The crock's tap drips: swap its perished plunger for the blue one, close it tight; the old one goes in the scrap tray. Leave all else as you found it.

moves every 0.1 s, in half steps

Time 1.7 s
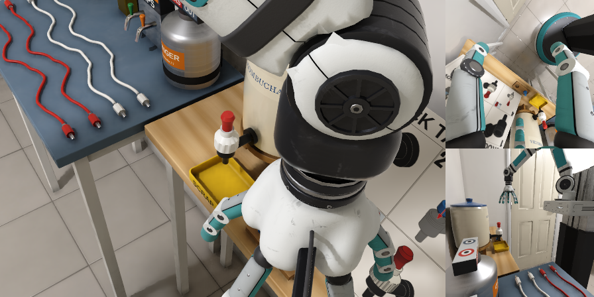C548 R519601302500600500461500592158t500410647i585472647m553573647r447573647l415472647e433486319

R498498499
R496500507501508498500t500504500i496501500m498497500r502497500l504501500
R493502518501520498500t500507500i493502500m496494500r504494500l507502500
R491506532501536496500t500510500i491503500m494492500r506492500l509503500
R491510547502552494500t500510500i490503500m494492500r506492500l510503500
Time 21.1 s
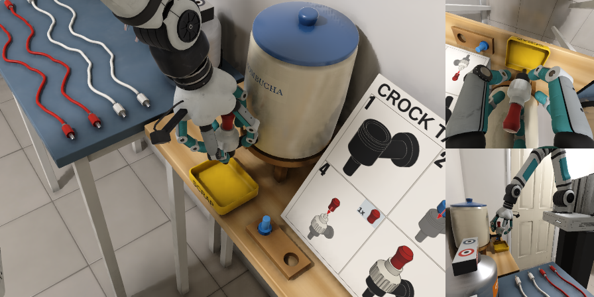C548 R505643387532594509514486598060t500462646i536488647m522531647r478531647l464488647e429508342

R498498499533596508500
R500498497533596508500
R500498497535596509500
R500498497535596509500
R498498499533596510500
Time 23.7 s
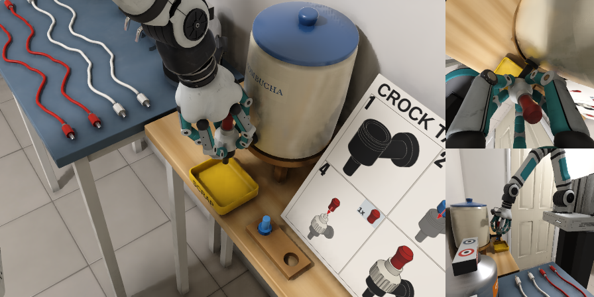C548 R505643387529595508535497407040t500473646i527492647m517523647r483522647l473491647e430508343

R500496497477422493500t500512495i481505491m489484491r511485491l519507490
R498496499472410492500
R498496499470402492500i483504492m490484490l518508490
R498496496469402489500t500509496i484502492m491482490r512485490
R500496494469402489500i485501494r514485490l519509490
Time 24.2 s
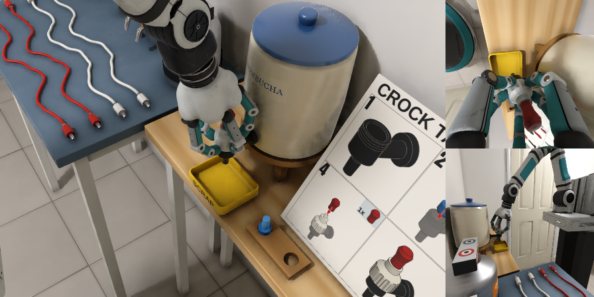C548 R505643387529595509593474474037t500476644i524495645m514524647r482521647l474491647e430508343

R500496494468402491500t500508497i485500494m492480490l518510490
R501496496468402488500
R501498496468402488500i486500495r515484488
R503498497468402488500
R503498497469402489500i488500496r515485489l516510491
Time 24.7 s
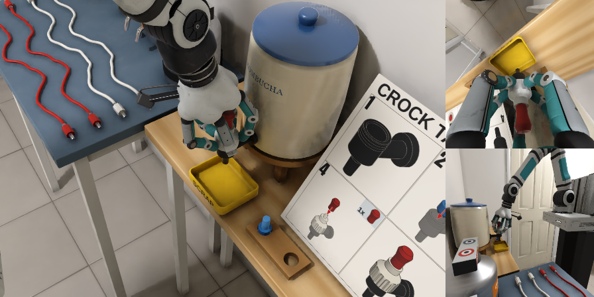C548 R505643387528596508577472558037t500476645i523493644m514523646r482522647l475491646e430508342

R503498497469402489500
R503500497469402487500i489502497m493483491r517485488l517512490
R501500498469402487500
R500500497468402488500i489504497m494485493
R501500496468402488500i489506497m494487494l519510489
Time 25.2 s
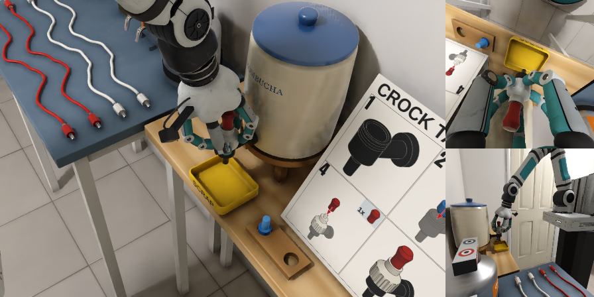C548 R505643387528596508485496599035t500474646i523489644m514519644r483521646l473493647e430508343

R501500496471400488500t499511495i489507496m494488495r515486489
R500502497471400488500i489508496m493489496r514486490l520508489
R500502497469402487500t499512494i488509495m493490496r513487491l520507489
R501502496469402487500t499513494
R501502496471402488500
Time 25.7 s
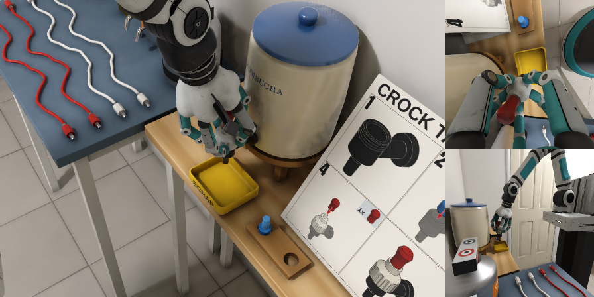C548 R505642387528596508417520552034t500472647i524489646m515518643r485519644l474492647e430508342

R501502496471402488500t499514493i487510493m493491497r511489493l519507489
R503502497471404488500
R503502497472416489500t499514493i485507492m492492497r509490495l518506490
R503502497479434490500
R503504497488462492500t499515493i484506492m490491496r508490497l516506492
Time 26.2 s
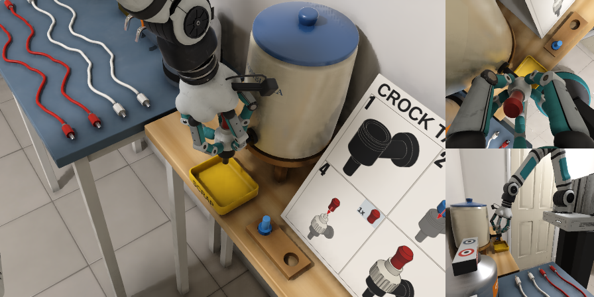C548 R504642387528596508413529460035t500471647i526491647m517519645r487519642l477492645e430508342

hold
Ri483506491m489491494r507490497l516505492
hold
R501500498500500500500
hold
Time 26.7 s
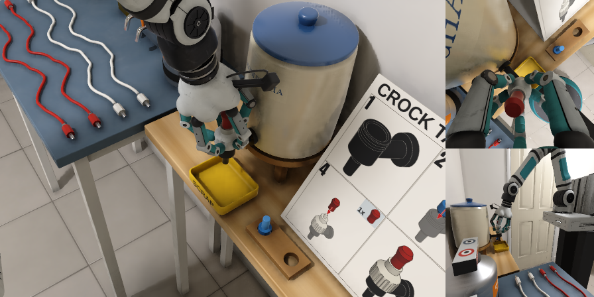C548 R504642387527596508415527455035t500472647i526491647m517519646r487520643l476492645e430508342

Rt500516492i482505490r506490497l516504493
hold
R500498497500500500500
hold
hold
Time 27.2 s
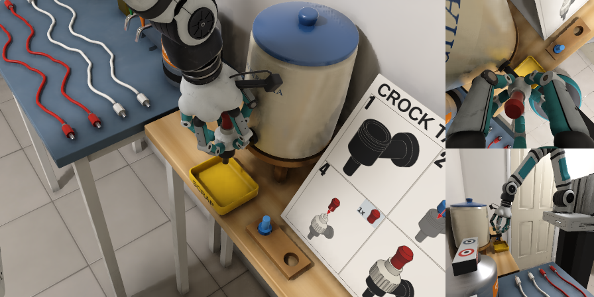C548 R505642387525597508415526455035t500472647i526491647m516519646r486520644l476492645e430508342

Rr505490497l516503492
Rt500515492i483504491m490491495l516503493
R500500497501502493500t500507497i492502496m495496498r502495499l508501497
R500504497500502487500t500499500i501500500m500499500r501500500l500501500
R500504497500502487500m501500500r500501500l499500500
R501504498501502490500m501501500
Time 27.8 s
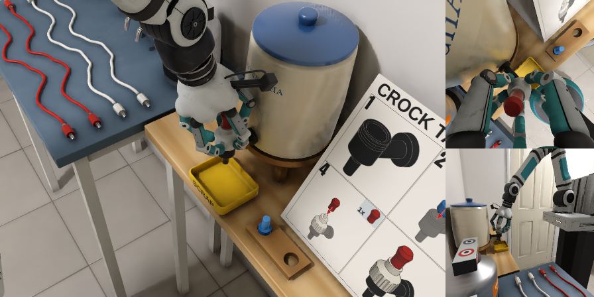C548 R504642387529595509416530455038t500470648i527491647m517520646r486521644l475491646e429508342

R501502498t500500499i500500499m500501500r499501500l499500500
R500500497501504498500t500499500i501500500m500501500l499500500
R500500497507520501500t500495500i505498500m503505500r496504501l495498500
R500500497516546503500t500492499i509497499m505510500r492509501l491497500
R500500497524570505500t500493499m505510500r490511502
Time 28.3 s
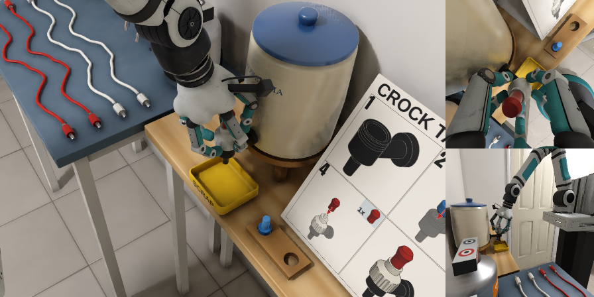C548 R505642387532594509410533474049t500465647i531490647m520525646r482525645l470490646e429508342

R500500497530586508500i505499500m503506501r494507502l494498501
R500500497532594509500t500499500r498502501
R500498497533596508500r501499500
R500498497533598508500l499500500
R500498497535598509500r501499500
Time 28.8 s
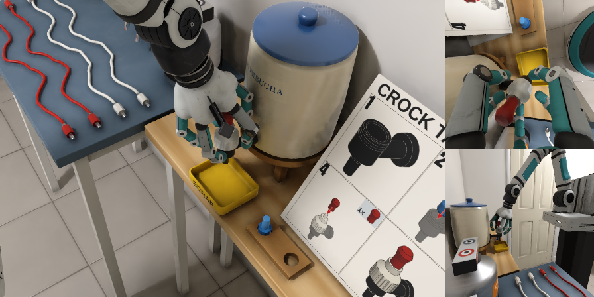C548 R505643387533594509419523554061t500462646i537488647m523531647r477532646l465488647e429508342

R498500499535596509500
R497500497535596509500
R498498496535598509500
R500498497533598510500
R500498497533596510500
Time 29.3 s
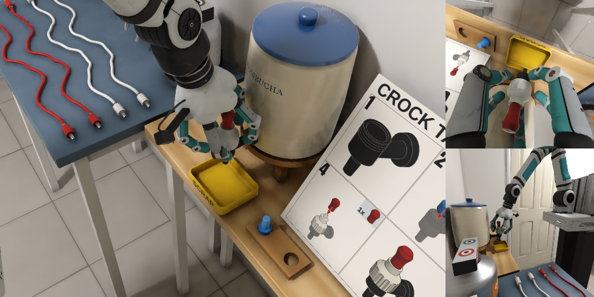C548 R505643387533594509497492600060t500462646i537488647m523531647r478531646l464488647e429508342

R500498497535596509500
R498498496535598509500
R498498496535598509500
R498498499533596508500
R498498499532596509500
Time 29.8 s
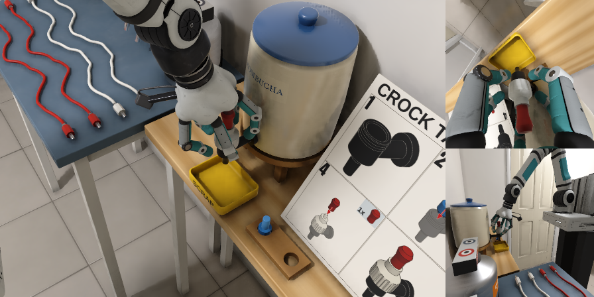C548 R505643387533594509578468554060t500462646i537488647m523531647r478531646l464488647e429508342

R498498499535598509500
R500498497535598509500
R498500496535596509500
R500500497535596509500
R498498499535596509500
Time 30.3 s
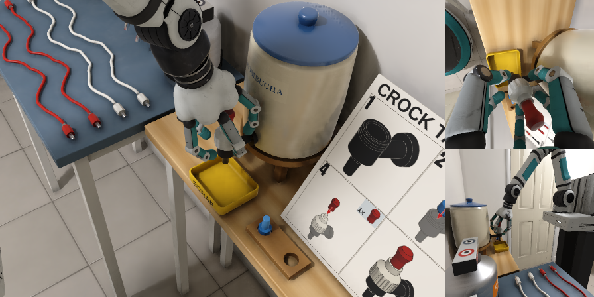C548 R505643387533594509587473459060t500462646i537488647m523531647r478531646l464488647e429508342

R498496499530586508500
R498498496524570505500
R500498497516546503500
R500498497506520502500
R500498497502504501500
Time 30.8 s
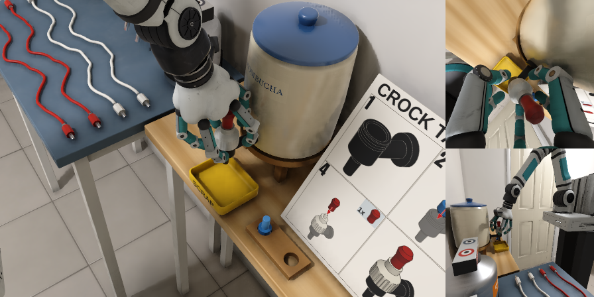C548 R505643387533594508545492411060t500462646i537488647m523531647r478531646l464488647e429508342

hold
Ri499500500m499499500
Rt500504500i496501500m497496500r502497500l504501500
R500498497500498503500t500507500i492502500m495494500r504494500l507502500
R500498497499496504500t500510500i490503500m493492500r506492500l510503500
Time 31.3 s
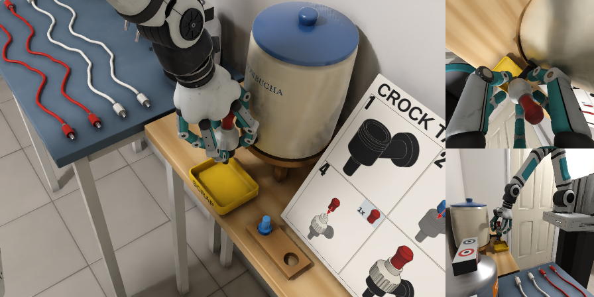C548 R505643387531595509546493411051t500466647i532490647m520527647r480528647l468490647e429508342

R500498497499498504500t500511500i489503500m496495500r507491500l511503500
R500496497497498503500t500505500i494502499m496495499r503496500l505502500
Rt500505500i498501499m499498499r503496500l505502500
R498498496494480498500t500503498i494502497m496494497r503496497l506502497
R498498496485452495500t500508496i487504494m492488494r507490494l513505494
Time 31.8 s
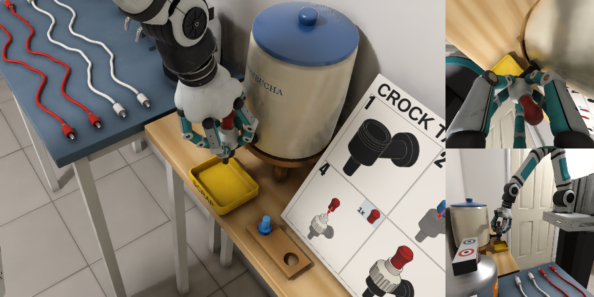C548 R505643387530595508557489418039t500473647i527492647m516523647r484522647l474491647e430508342

R500496497478428494500t500512493i480506490m488483490r511485490l518507489
R500496497472412492500t500512494l517507490
R500496497471404491500t500511495m490482490
R498496496470402492500i482503492r512486491l517508491
R500496494468400491500i483502493r513486490l517509491
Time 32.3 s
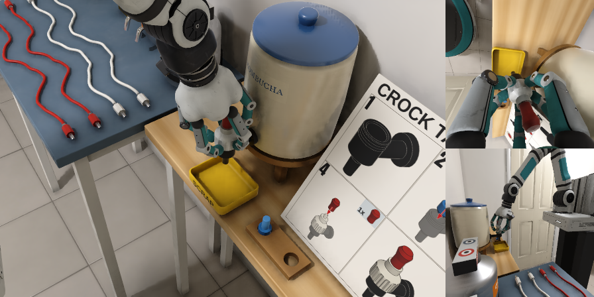C548 R505643387528595509596472495037t500475645i524494645m514524647r483522647l475490646e430508342

R501496496468400488500
R501496496468402488500t500509496i484501494m492480490r514485489
R501498496468402488500
R503498497468402488500i485500495r514485490l516510491
R501498496468402488500
